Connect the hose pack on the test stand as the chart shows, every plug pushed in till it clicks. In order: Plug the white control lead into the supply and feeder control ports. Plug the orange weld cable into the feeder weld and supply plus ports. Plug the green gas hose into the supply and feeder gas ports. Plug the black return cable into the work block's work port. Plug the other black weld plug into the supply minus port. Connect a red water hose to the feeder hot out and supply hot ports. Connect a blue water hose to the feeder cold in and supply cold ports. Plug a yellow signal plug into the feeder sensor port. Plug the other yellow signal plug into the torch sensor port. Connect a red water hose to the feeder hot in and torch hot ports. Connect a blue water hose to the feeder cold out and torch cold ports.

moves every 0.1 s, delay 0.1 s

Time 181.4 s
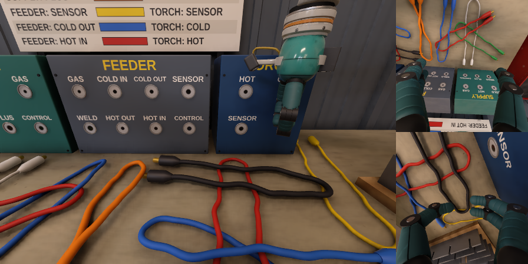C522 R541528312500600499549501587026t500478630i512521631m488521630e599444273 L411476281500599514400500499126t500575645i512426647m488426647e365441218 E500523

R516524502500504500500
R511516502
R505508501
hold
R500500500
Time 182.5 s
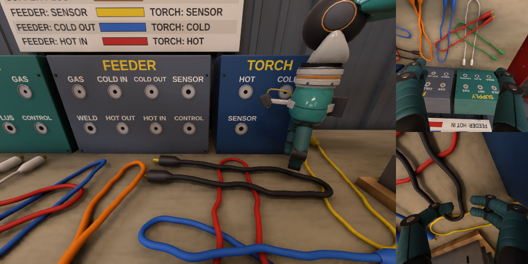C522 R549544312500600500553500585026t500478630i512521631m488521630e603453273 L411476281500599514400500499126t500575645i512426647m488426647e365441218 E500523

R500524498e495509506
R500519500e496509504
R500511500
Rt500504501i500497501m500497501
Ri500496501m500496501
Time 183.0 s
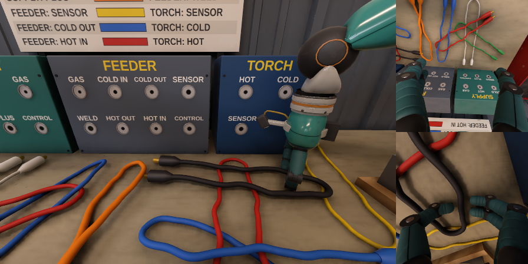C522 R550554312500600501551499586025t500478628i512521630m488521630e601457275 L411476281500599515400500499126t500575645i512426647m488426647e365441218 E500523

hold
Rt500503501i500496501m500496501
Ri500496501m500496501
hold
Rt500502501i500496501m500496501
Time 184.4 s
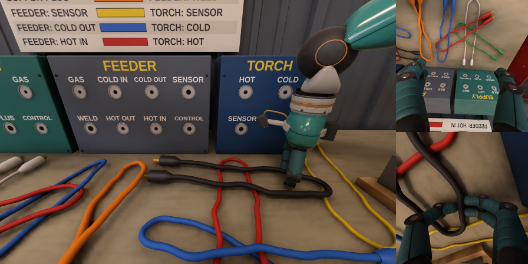C522 R550553312501600501551498586009t500484629i512510630m488510630e601457275 L411476281500599514400500499126t500575645i512426647m488426647e365441218 E500523

Ri500495500m500495500
hold
Ri500495500m500495500
Ri500499500m500499500
R500508496t500504499i500498499m500497499
Rt500506498i500496498m500496498
Rt500507497i500494497m500494497
Ri500494498m500494498
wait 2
R500498496
R500489496
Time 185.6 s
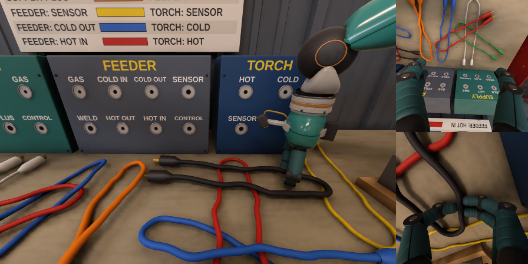C522 R550553313501600502551498586007t500484628i512509629m488509629e601457275 L411476281500599514400500499126t500575645i512426647m488426647e365441218 E500523

R499475499498499498500
R497464500496498495500
R496459499495497491500t500507497
R495457499494496489500m500494497e480475505
R496456499494495489500e479475504
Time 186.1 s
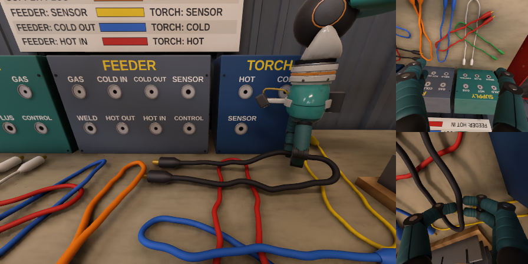C522 R549539311508600497549499587008t500484629i512508630m488509631e599449275 L411476281500599514400500499126t500575645i512426647m488426647e365441218 E500523

R498456499494495489500i500494498e481477502
R502455500495495490500e485478499
R506457499496494491500i500495498
R510457500496494492500t500508497
R513458500497494493500
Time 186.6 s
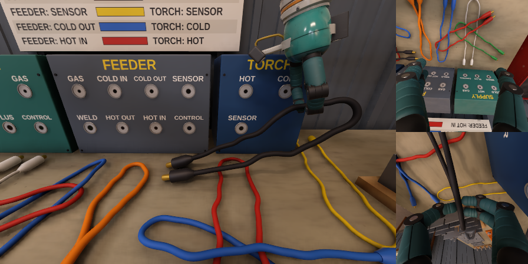C522 R550515311527596489540499592007t500484629i512507630m488509631e591437275 L411476281500599514400500499126t500575645i512426647m488426647e365441218 E500523

R516459501497493493500m500493497
R519461502498492494500
R525469505498492496500i500494497e508487488
R532479509499492497500e513491487
R536490513500493500500
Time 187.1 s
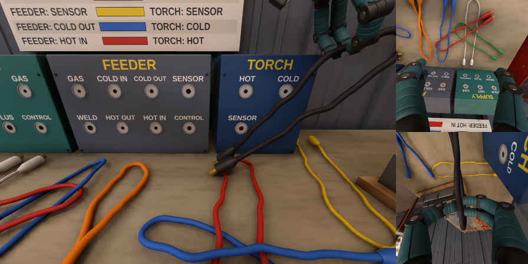C522 R560494312538592490527500596006t500485630i512508631m488509631e593428270 L411476281500599514400500499126t500575645i512426647m488426647e365441218 E500523

R537500514500494502500
R537509514501494503500
R535515513501495504500
R530523512501496506500
R527528511501497506500
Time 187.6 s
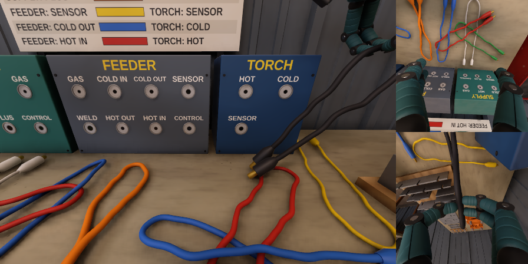C522 R579495318535593495515500599006t500484630i512508631m488509631e604432264 L411476281500599514400500499126t500575645i512426647m488426647e365441218 E500523

R525531510501498506500e515513494
R524532509501499506500
R523532509501499506500
R523532509501498507500
R521532510501498507500
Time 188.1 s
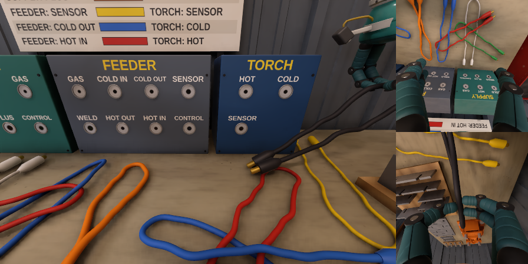C522 R592511324525597497512500599007t500484630i512508631m488509631e612440261 L411476281500599514400500499126t500575645i512426647m488426647e365441218 E500523

R519531510501498506500
R516530510501498505500
R514530510501499505500
R512529510501499505500e500514506
R511528510501499505500e499514506
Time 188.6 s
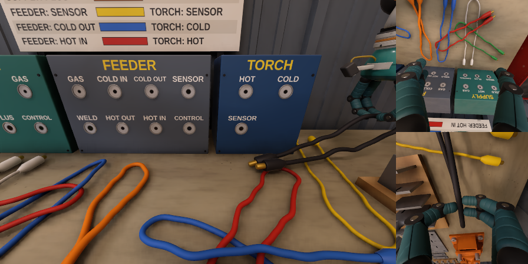C522 R602528329514599499509500600007t500484630i512507631m488509631e615450262 L411476281500599514400500499126t500575645i512426647m488426647e365441218 E500523

R510528510501498504500e498517507
R510528511501498504500e497519507
R511529510500499504500e496521508
R510529510500499505500e495521508
R509525509501499504500
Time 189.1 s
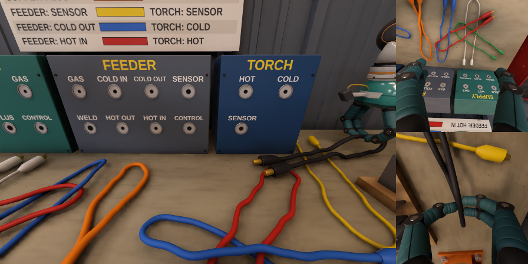C522 R608543335505600500506500600007t500484630i512507631m488509631e614459266 L411476281500599514400500499126t500575645i512426647m488426647e365441218 E500523

R508521507501499503500
R505513503
hold
hold
R500500500
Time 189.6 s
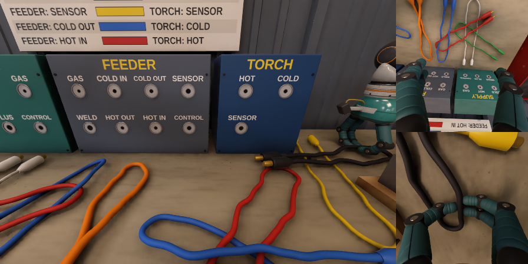C522 R611551338500600501505499600007t500484630i512509631m488509632e612466268 L411476281500599514400500499126t500575645i512426647m488426647e365441218 E500523

hold
hold
hold
hold
Rt500507497i500495497m500494497 L505502500500494500500t500492500i500509500m500509500
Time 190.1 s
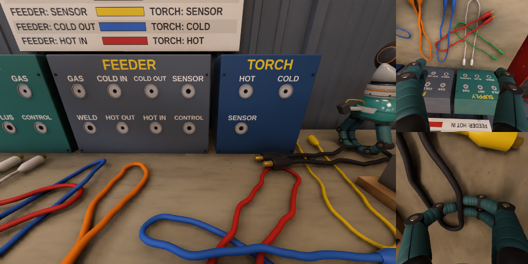C522 R611551338500600501505499600007t500484630i512509631m488509632e612466268 L411476281500599514400500499126t500575645i512426647m488426647e365441218 E500523

R499500500t500502498i500502498m500501498 L511505500500487500500t500488500i500512500m500512500
R500501500t500496499i500509499m500509499 L517507500501479500500t500489500i500511500m500511500
Rt500494500i500511500m500512499 L522509500501473500500t500491499i500511499m500511499
R501500500t500493500i500511500m500511499 L527511500501467500500t500493500i500511500m500511500
R499498500i500506500m500506500 L531513501501462499500t500494500i500511500m500511500
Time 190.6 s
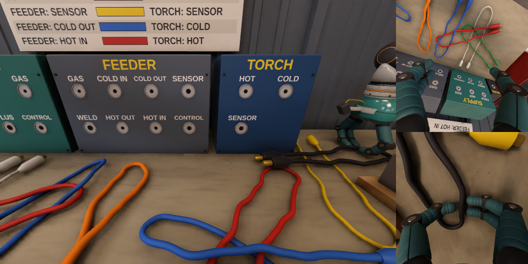C522 R611552338501600501505499600020t500480629i512517631m488517631e612466268 L419479281494599514407500464102t500561646i512442647m488442647e366441225 E500523

R497490501500500495500t500498500 L533514501501459499500t500494500i500512500m500512500
R493479500499500490500 L534515501500458500500t500493500i500512500m500512500e518495542
R487467496499500489500 L533515501500457500500t500493500i500512500m500512500e522495541
R482458491500500490500t500502500i500499500m500499500 L533515500501457499500t500492500i500510500m500510500
R475451484 L533514500501458499500t500491500i500505500m500505500
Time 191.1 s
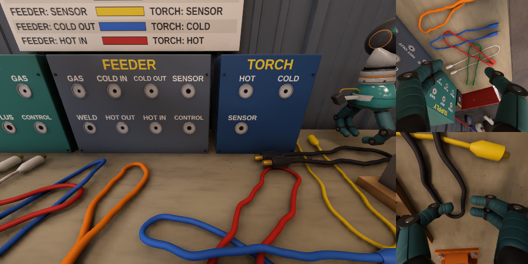C522 R607541337513599500505499600027t500477629i512521630m488521630e611459268 L436487281485599506458500409076t500551646i512459647m488459647e375440246 E500523

R469449477 L534515500500458500500t500491500i500504500m500504500
R466448474499499501500e506468483 L534515501500459500500t500491500
R462452472499499503500e503471485 L533515501500460500500t500499500i500504500m500504500
R454465468499500503500e502479488 L533514500500465500500t500488498i500512498m500512498
R447476466499500504500e498484494 L532513500501471499500t500498500i500502500m500502500
